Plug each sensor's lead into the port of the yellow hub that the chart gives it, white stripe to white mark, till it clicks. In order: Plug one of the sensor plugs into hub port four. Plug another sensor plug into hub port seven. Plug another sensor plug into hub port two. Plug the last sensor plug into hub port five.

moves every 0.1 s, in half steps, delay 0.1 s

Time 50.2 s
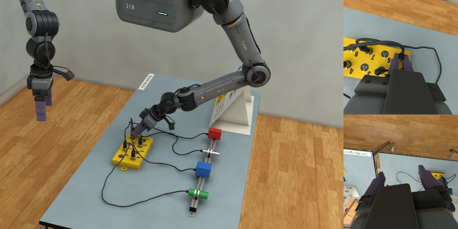C529 R415689575502600499493501600094e384591637 L485754659439578512520500598015e600670653

L499516497
L500500500500500500500
hold
hold
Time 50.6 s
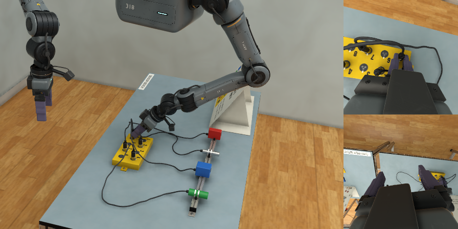C529 R415689575501600499493501600094e384591637 L485755659439578512520500598015e600670653

hold
hold
hold
L499498497499500497500
hold
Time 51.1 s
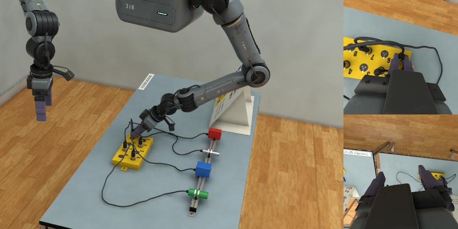C529 R415689575501600499493501600094e384591637 L485755659440579512520500598015e599670653

hold
L501498498
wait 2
L501498498500498500514
L501498498500498500511
hold
